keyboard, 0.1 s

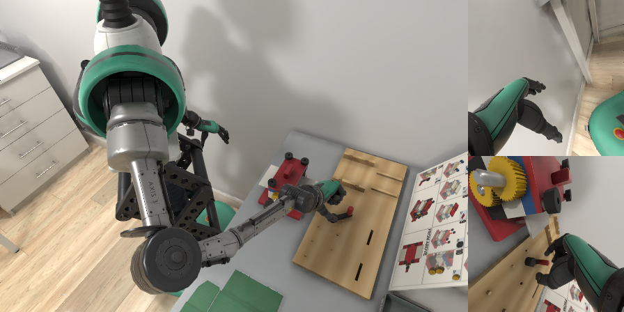R 215 735 467, 56 81 -17, 28 1 96, 26, tips 15 18 124, 15 75 126, 7 44 74, -10 40 66, -21 39 59. L -176 913 954, 0 100 0, -97 0 -24, 96, tips 15 12 123, 21 -106 124, 4 -106 125, -13 -107 122, -28 -104 102. Base. Camera 1579, -7 72 69, 100 9 0

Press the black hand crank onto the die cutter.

R> f6 x7
